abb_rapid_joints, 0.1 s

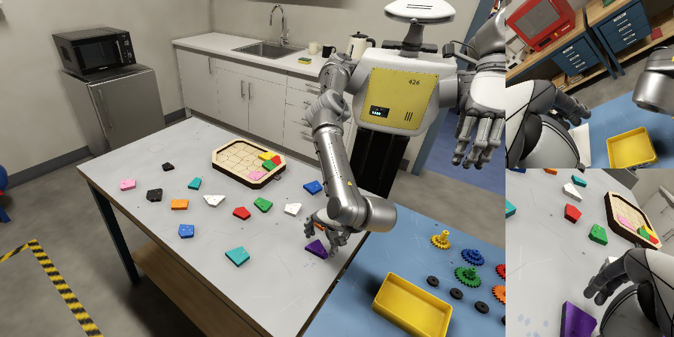R joints 92 14 -111 29 -73 107 -29, 693 -108 897, -1 -2 -100, -55 -83 2, 68, tips 12 9 134, 25 92 136, 7 93 136, -11 44 71. L joints 103 61 -67 119 80 -89 81, 615 119 1239, 0 0 -100, -100 0 0, 104, tips 9 10 133, 25 -112 135, 7 -113 135, -11 -113 131. Torso joints 706. Base. Camera 1261 -58 1543, -74 -34 -58, -42 91 0
T_ROB_R: MoveAbsJ [91.9,13.8,-111.1,29.0,-73.5,106.5,-29.3], vmax, fine, tool0;
T_ROB_R: g_MoveTo 67.9;
T_ROB_R: Set_thumb [11.7,8.6,134.3];
T_ROB_R: Set_index [25.3,92.3,135.6];
T_ROB_R: Set_middle [6.9,93.0,135.6];
T_ROB_R: Set_ring [-10.9,43.5,71.1];
T_ROB_L: MoveAbsJ [102.6,61.5,-67.5,119.0,80.4,-89.2,80.7], vmax, fine, tool0;
T_ROB_L: g_MoveTo 103.7;
T_ROB_L: Set_thumb [8.8,9.9,133.1];
T_ROB_L: Set_index [24.9,-112.4,134.9];
T_ROB_L: Set_middle [6.5,-112.6,135.3];
T_ROB_L: Set_ring [-11.3,-113.2,131.3];
Set_torso [705.7];
Set_base [0.0,0.0,0.0];

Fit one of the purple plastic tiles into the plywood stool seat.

T_ROB_R: MoveAbsJ [91.5,13.9,-111.1,29.4,-73.5,106.1,-28.9], vmax, fine, tool0;
T_ROB_R: g_MoveTo 68.1;
T_ROB_R: Set_thumb [11.3,8.5,134.3];
T_ROB_R: Set_index [25.3,92.5,135.6];
T_ROB_R: Set_middle [6.9,92.8,135.6];
T_ROB_R: Set_ring [-10.9,43.5,71.2];
T_ROB_L: MoveAbsJ [102.6,61.4,-67.5,119.0,80.4,-89.2,80.7], vmax, fine, tool0;
